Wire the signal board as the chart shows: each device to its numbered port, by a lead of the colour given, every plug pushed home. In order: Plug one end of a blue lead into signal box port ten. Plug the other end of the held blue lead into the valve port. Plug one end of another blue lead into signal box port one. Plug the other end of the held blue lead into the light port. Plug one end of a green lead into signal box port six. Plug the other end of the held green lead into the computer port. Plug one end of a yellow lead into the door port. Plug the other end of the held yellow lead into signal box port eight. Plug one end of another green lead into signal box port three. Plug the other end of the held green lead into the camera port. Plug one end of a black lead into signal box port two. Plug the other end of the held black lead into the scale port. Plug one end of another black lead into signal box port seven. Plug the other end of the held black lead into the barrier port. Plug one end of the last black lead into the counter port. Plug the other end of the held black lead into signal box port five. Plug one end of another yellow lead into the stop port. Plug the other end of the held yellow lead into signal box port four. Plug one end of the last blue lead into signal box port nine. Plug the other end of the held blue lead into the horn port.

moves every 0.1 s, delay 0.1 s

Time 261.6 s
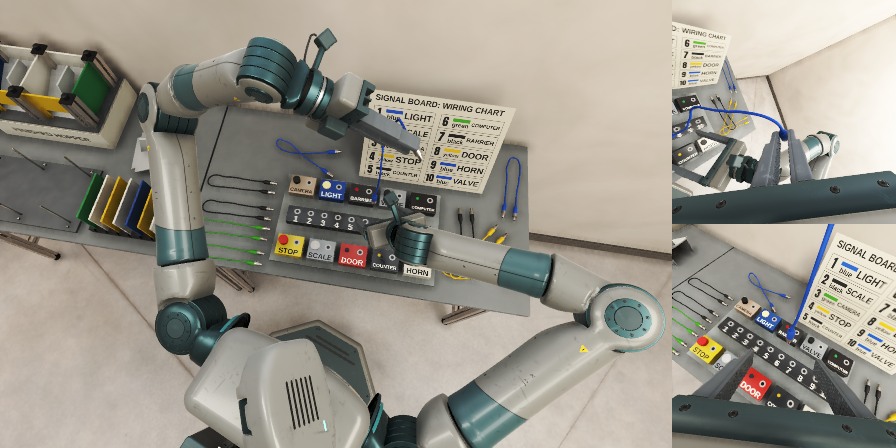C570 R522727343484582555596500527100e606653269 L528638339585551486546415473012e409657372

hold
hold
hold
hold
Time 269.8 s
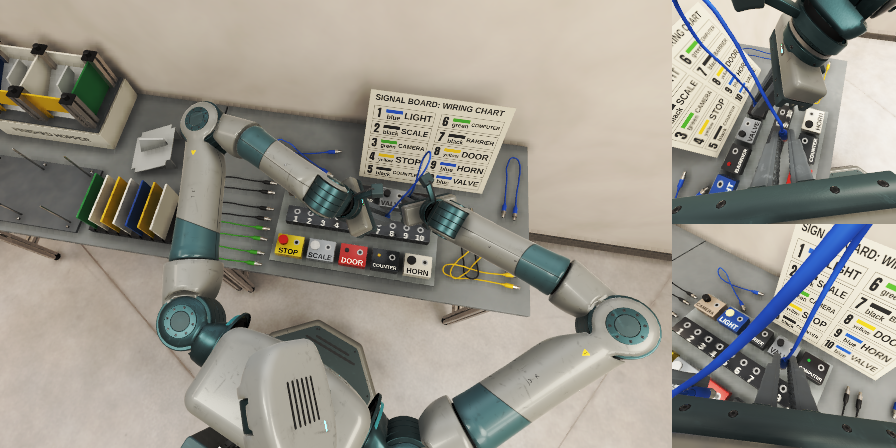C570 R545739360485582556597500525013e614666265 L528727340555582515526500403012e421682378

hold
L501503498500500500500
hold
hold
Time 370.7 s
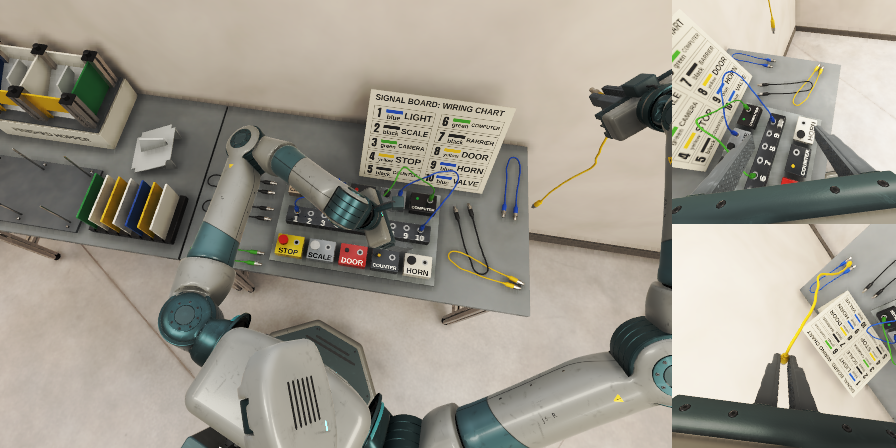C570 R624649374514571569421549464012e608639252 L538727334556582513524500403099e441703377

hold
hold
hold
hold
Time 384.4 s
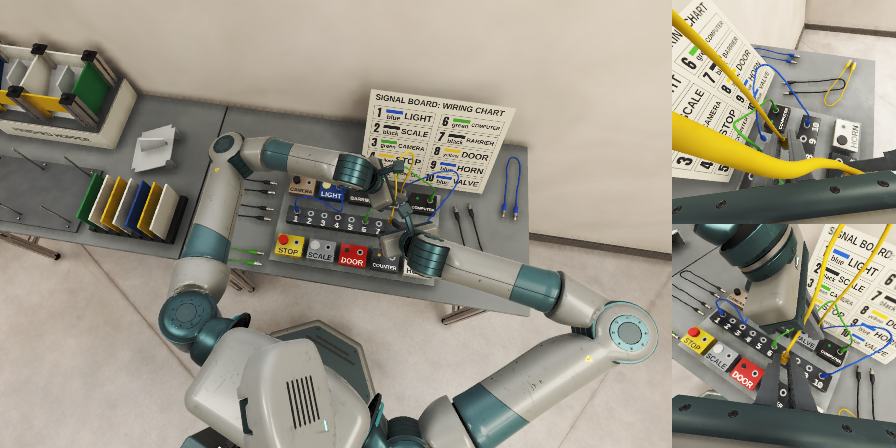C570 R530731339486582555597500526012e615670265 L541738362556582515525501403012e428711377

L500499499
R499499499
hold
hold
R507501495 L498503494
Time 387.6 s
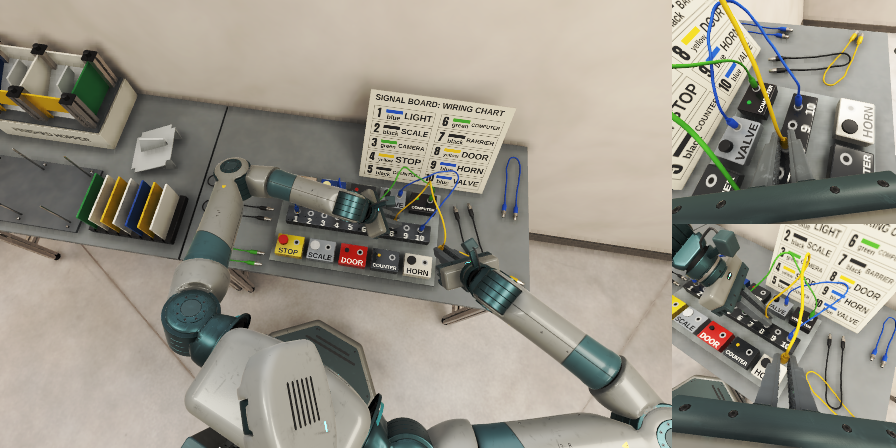C570 R564740323486582556597500526012e631682223 L542771355558580515525500403012e424732372

L499505499
hold
L498503499
hold
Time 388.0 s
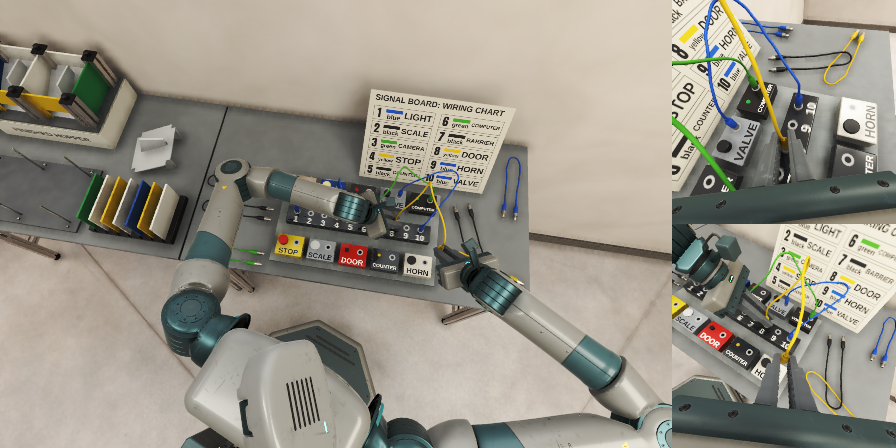C570 R564740323486582556597500526012e631682223 L543772355558580515525500403012e424733372

hold
hold
L498505499
L498509499
L499513499
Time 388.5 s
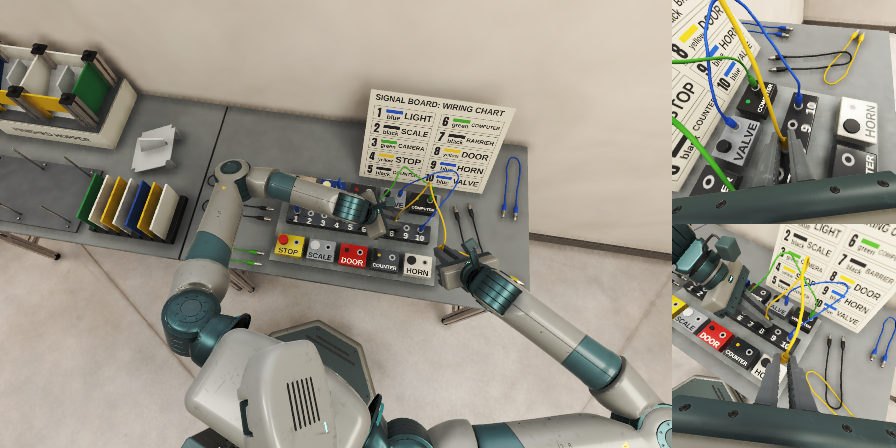C570 R564740323486582556597500526012e631682223 L543773355558580515525500403012e424733371

L499514499
L499514499
hold
hold
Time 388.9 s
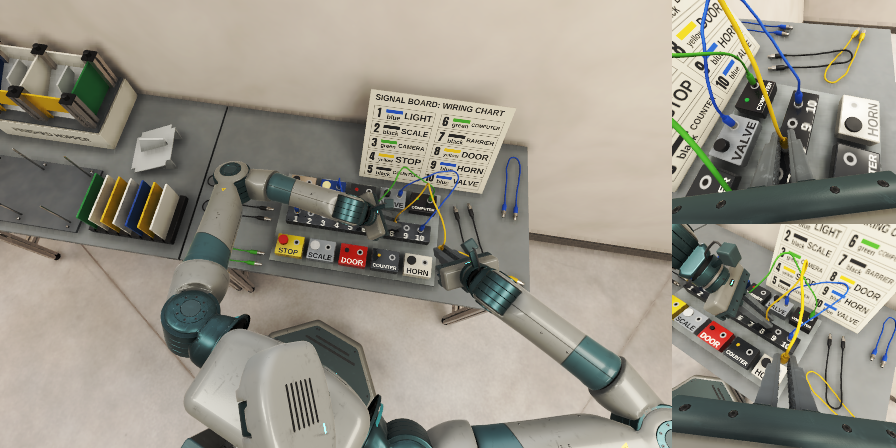C570 R564739323486582556597500526012e631682223 L543774355559579515525500403012e423735371

R500499500
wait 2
L499503499
L499497499
L499495499
hold
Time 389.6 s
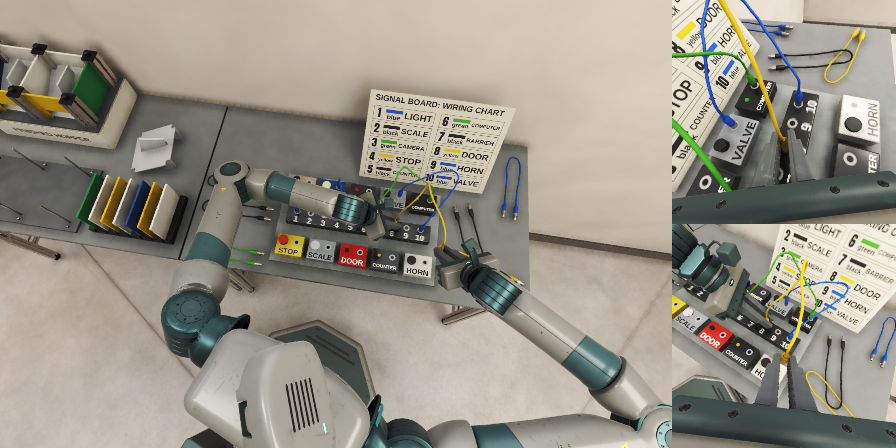C570 R564740323486582556597500526012e631682223 L543774355559580515525500403012e424735371

R498498499500500500500
hold
hold
hold
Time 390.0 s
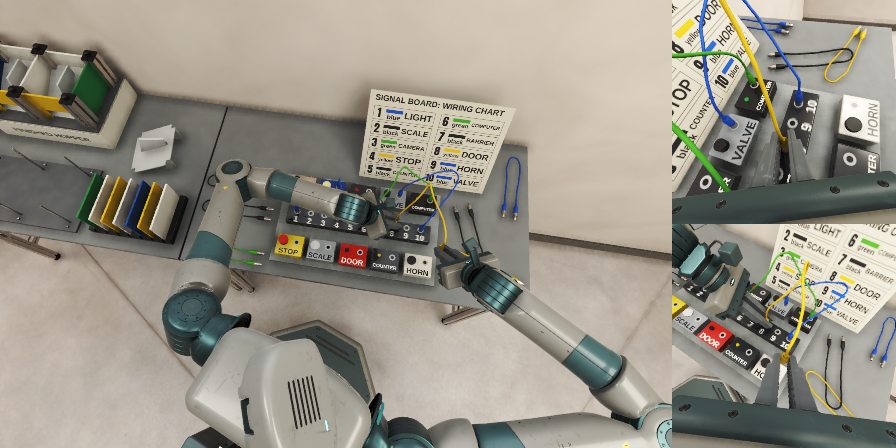C570 R564739323485582556597500526012e631682223 L543774355558580515525500403012e424734371

hold
L498502499
L498507499
L498508499
R499500499
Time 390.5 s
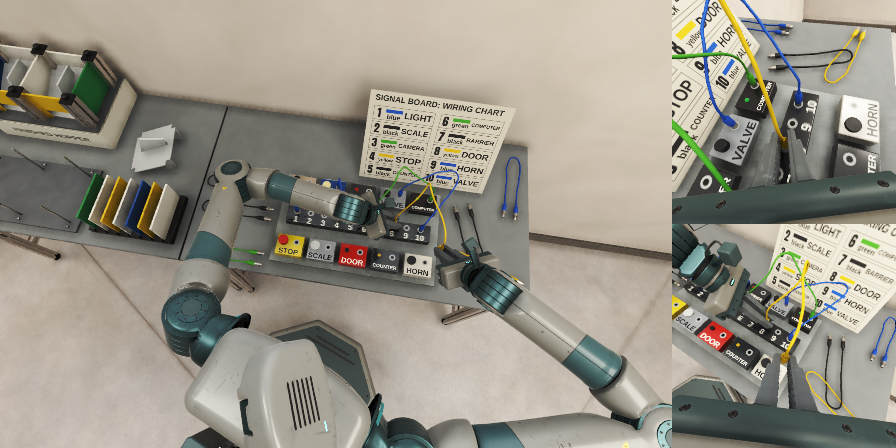C570 R564739323485582556597500526012e631682223 L543774355558580515525500403012e424734371

L499505499
R498500500 L499502499499500501511
R491500501 L499501499
R481500502 L498497499
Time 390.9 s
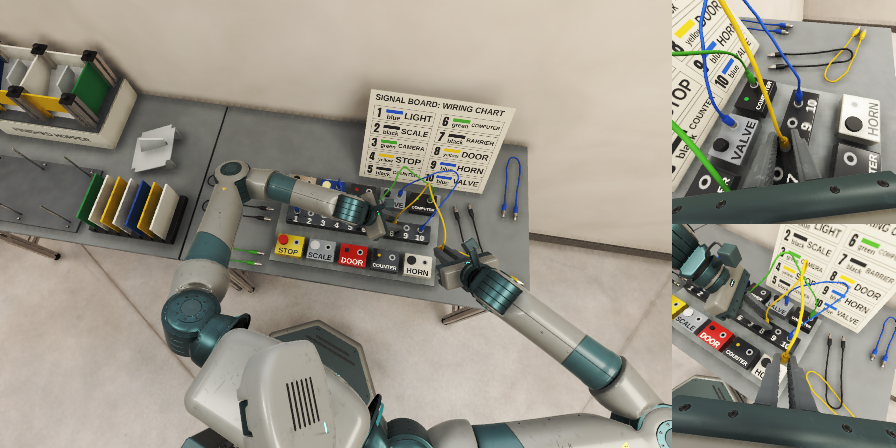C570 R564740323485582556597500526012e631682223 L543775355558580515525500403023e424735371

R466501503 L492489498
R454502504 L485481496
R444503506e485494561 L476470495500499500500
R438504507e479492569 L469461494498497499504
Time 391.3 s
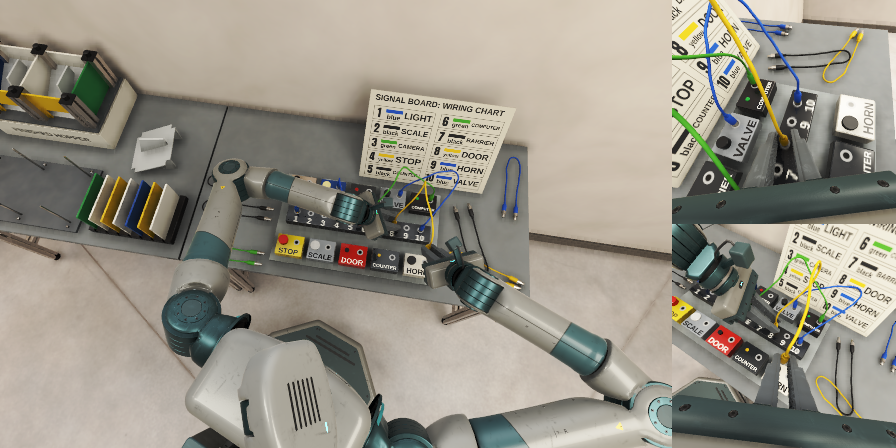C570 R554740324486582556597500525012e630681232 L540771355558580515525500403023e423733372

R435504508 L463454499491490497500
R434505507 L461450506483482494500
R434507507 L460449513475474491500
R436513508 L459451516470469490500
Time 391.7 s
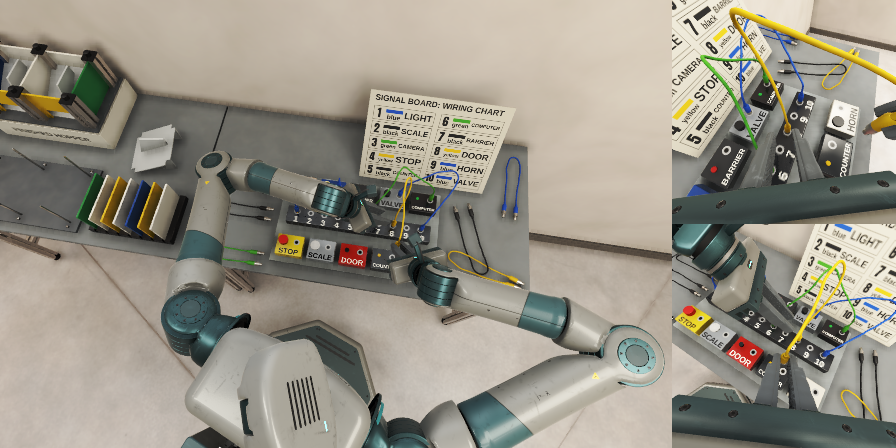C570 R533742327486582555597500525012e622679255 L529757355560579514537488408027e414727374

R444524509499500501500 L457455516468467490500
R454536509 L454459513466467490500
R470546508e474539536 L449467509466467491500
R483550506 L444475505465468491500
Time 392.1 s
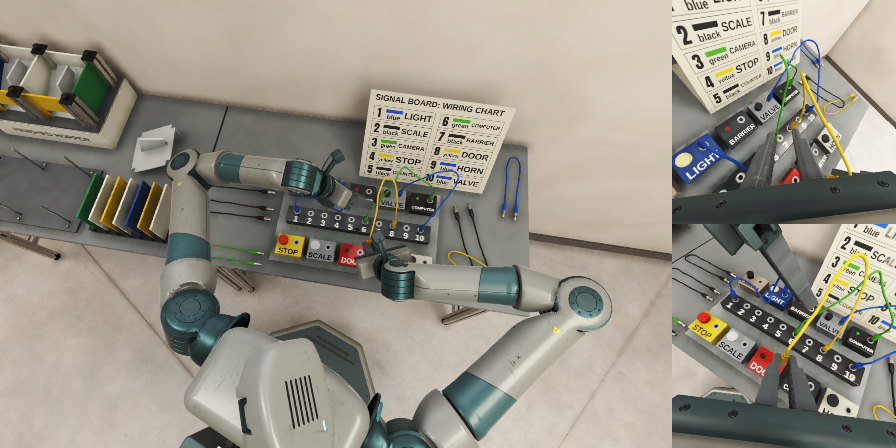C570 R516750330486583554597500525012e609684277 L515743360565576508563454437027e398723372

R493545504 L440487500465469492500
R498535502 L441495497467471493500
R499521500 L456499496476479495500
R500510500
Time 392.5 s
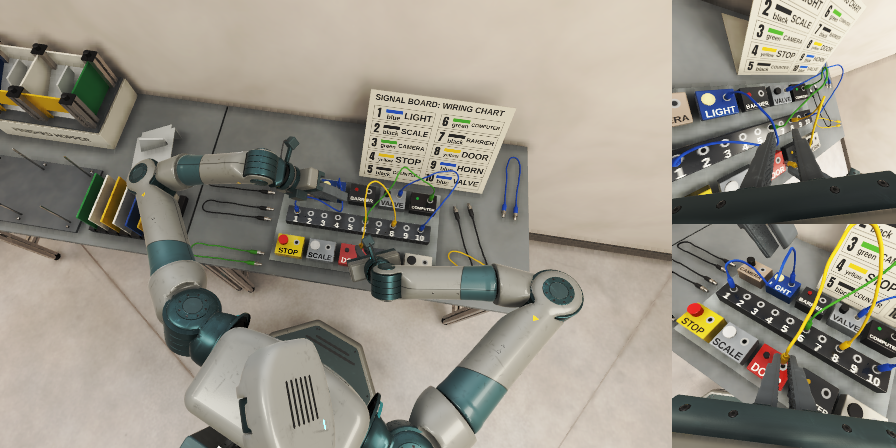C570 R513765332485582555597501525012e606696283 L496738361569572503571432483027e374721364

hold
hold
hold
hold
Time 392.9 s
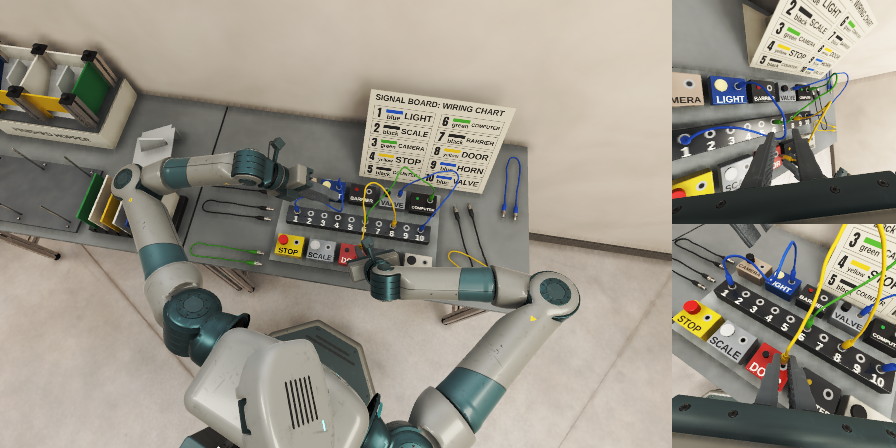C570 R513766332485582555597501525012e606699282 L492738361570571502571430493027e366720360

R499499498500500499500
hold
L500500498
hold
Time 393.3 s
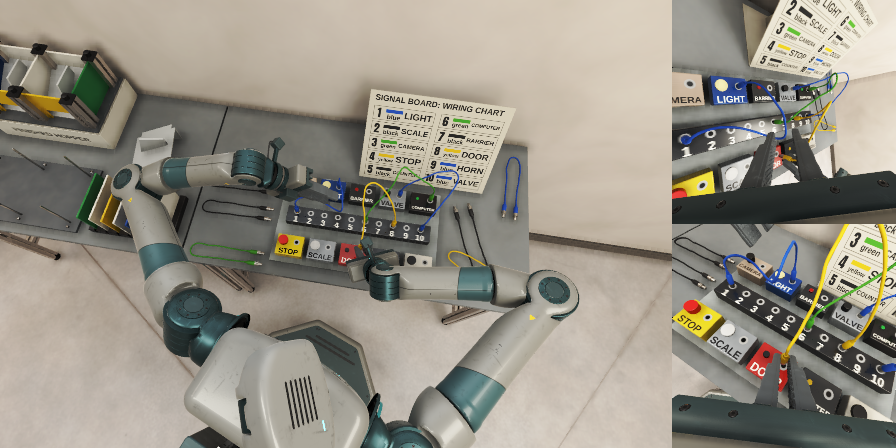C570 R513766332486583555597500525012e605699283 L492738361570571502571430493027e365720360

hold
hold
R502504498
R503509497
R503512497 L501499498
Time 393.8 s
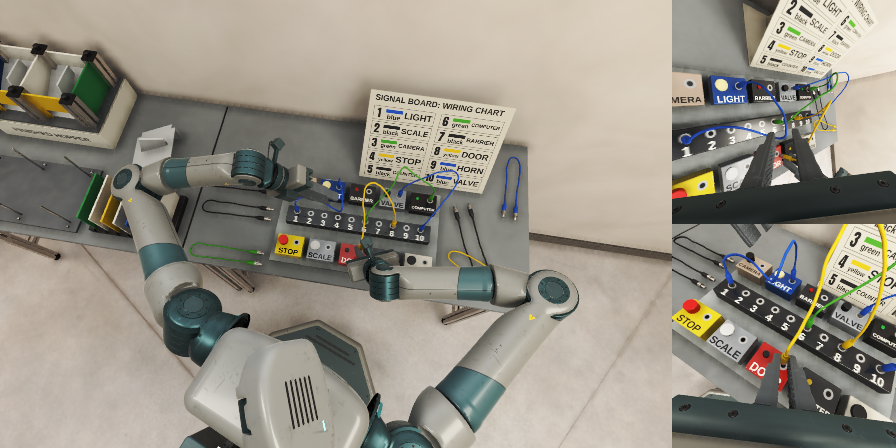C570 R513767332486583554597500525012e605699283 L492739361570571502571430493027e365720360

R502511498
R501509499
R500507499
R500506498
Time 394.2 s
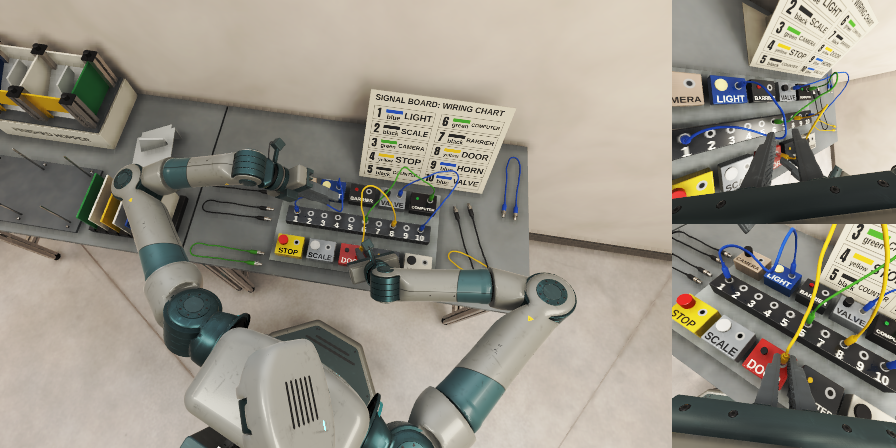C570 R514771332486583555597500525012e606702282 L492739361570571502571430493027e365720360

R500504498
R501503498
hold
hold
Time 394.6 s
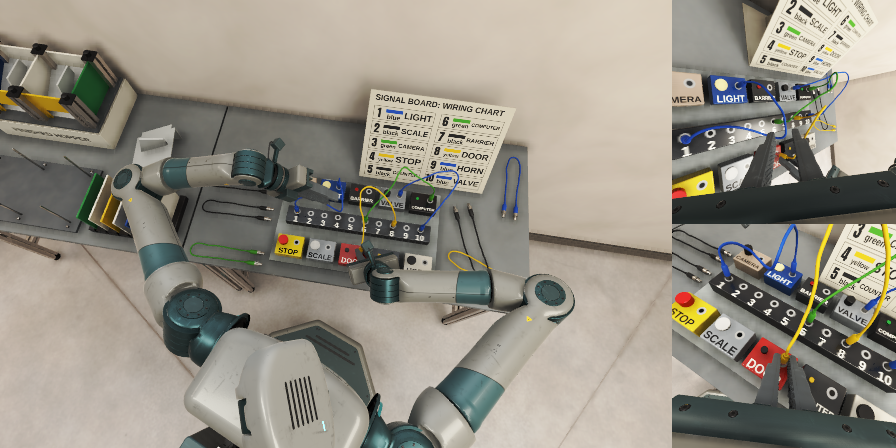C570 R514772332486582555597500525012e606704282 L492739360570571502571430493027e365720360

hold
R501506499
R501510499
R501513499
R501514499
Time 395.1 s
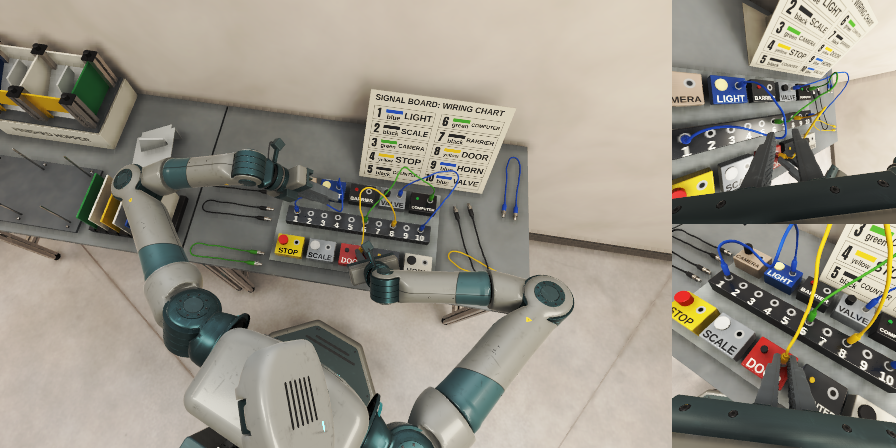C570 R514773332485582555597500526012e606705282 L492739360570571502571430493027e365720360

R501514499
hold
hold
hold
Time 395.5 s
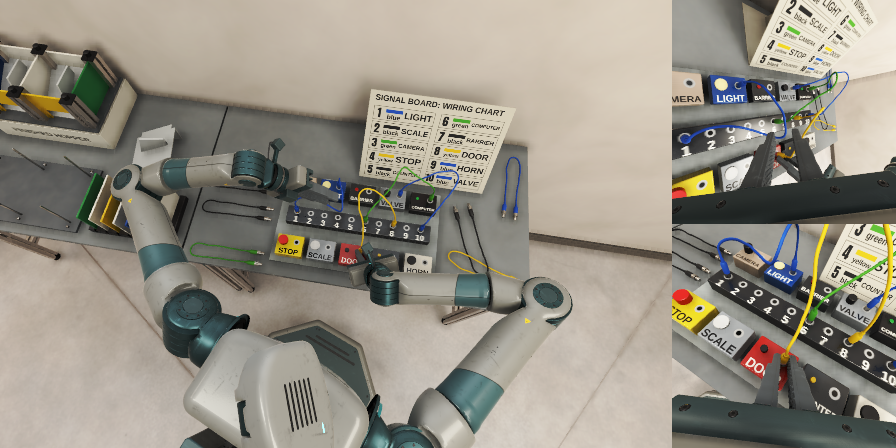C570 R514774332485581556597500526012e606707281 L492739360570571502571430493027e366720360

R500503498
R500497498
R500495498
hold
hold
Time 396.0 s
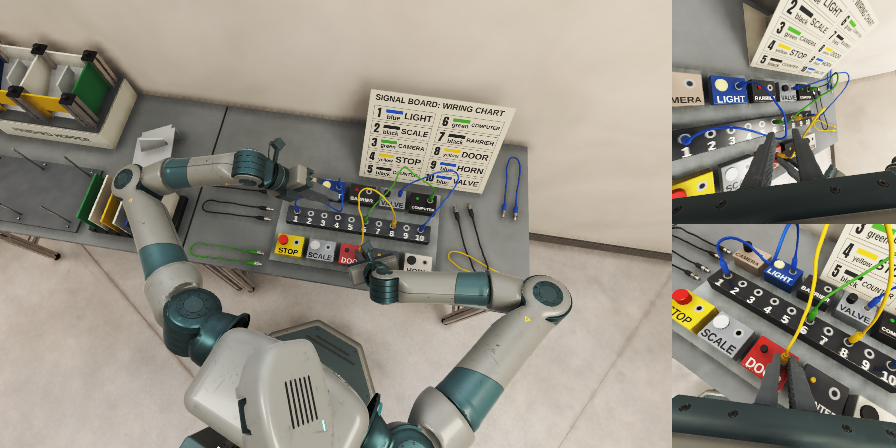C570 R514774332486583555597500525012e606706282 L492739361570571502571430493027e366720360

hold
hold
R500496498
hold
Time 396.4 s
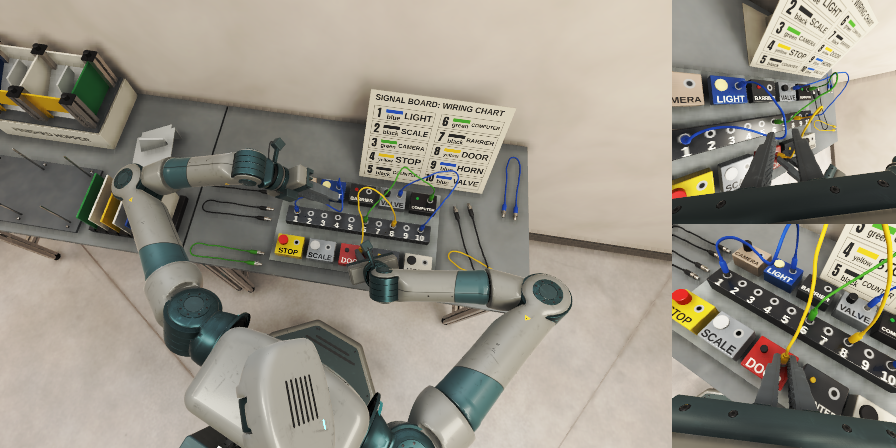C570 R513774332486583554597500525012e605705282 L492739361570571502571430493027e365720360

hold
hold
R500503498 L493499495498498500500
R500508498 L485499492495496499500
R500509498 L474499488491493499500
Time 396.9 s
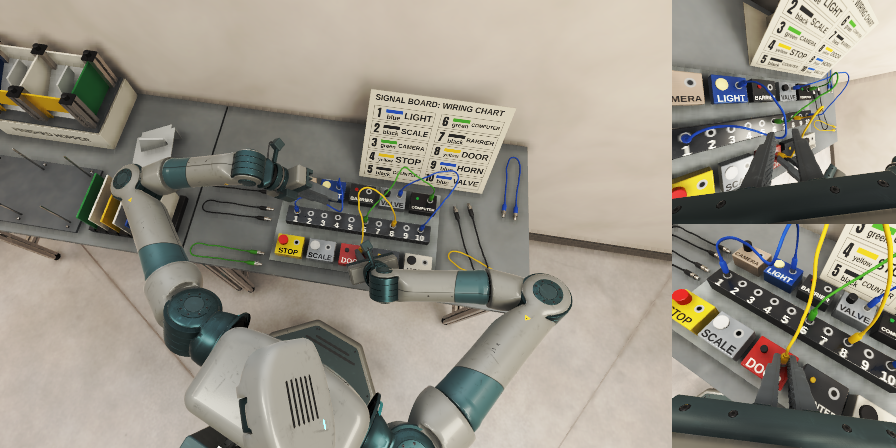C570 R513774332486583554597500525012e605705282 L491739360570571502571430494027e365720360

R500508498 L467500486488490498500
R500504498 L461500485485488498500
R500502498499500500512 L458500483483486497500
R500501498 L457499482481486497500
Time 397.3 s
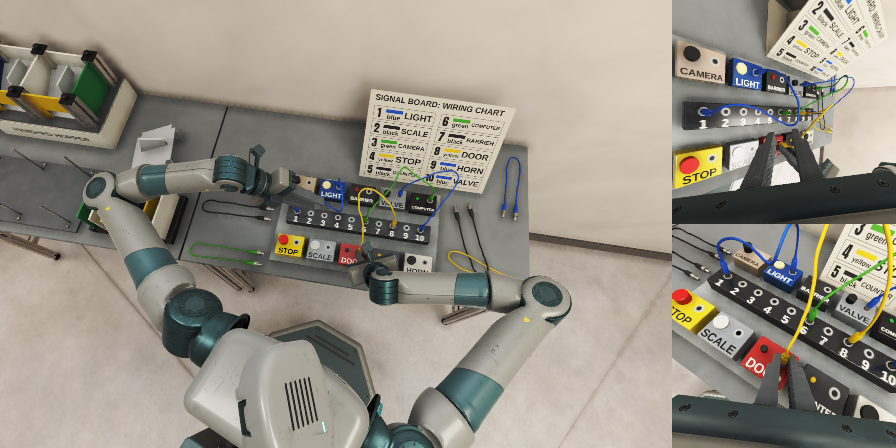C570 R513774332486582556597499525012e606707282 L481739356571570501569429512027e353715352

R500498499 L456499481481486498500
R501488498 L456499480481486498500
R501478498 L456500480481487498500
R501465498e501467502 L456500480481487498500
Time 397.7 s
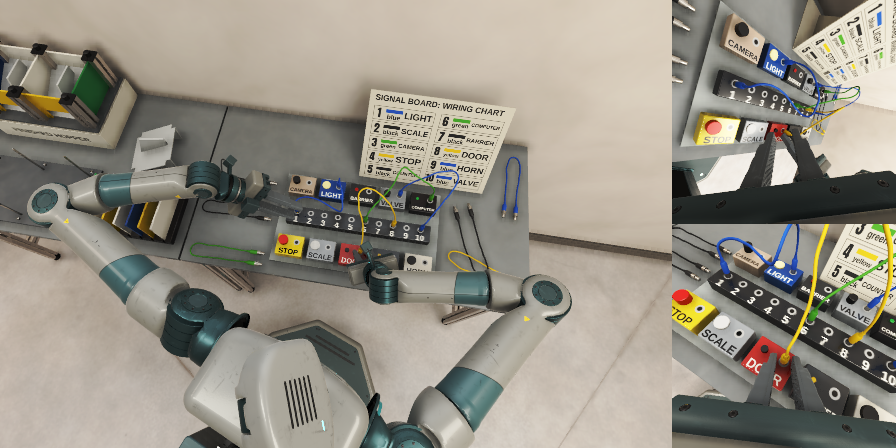C570 R513773332486582555597500525024e606706282 L466739350574568498563432537027e335699336

R501453499 L456499481481486498500
R506444500 L455499482481486499500
R512439501 L455499482481486499500
R523440503 L456500482481486499500
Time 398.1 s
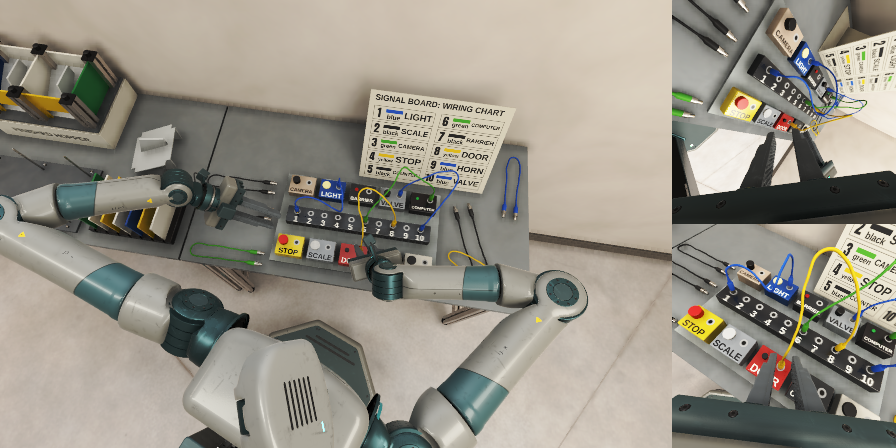C570 R514758332486582555597500525024e606694282 L452739344575565495555442560027e326675318

R532443505 L457503481480487499500
R540447506 L458508481480487499500
R543449507 L459514481480487499500
R543451508 L462521482480487499500
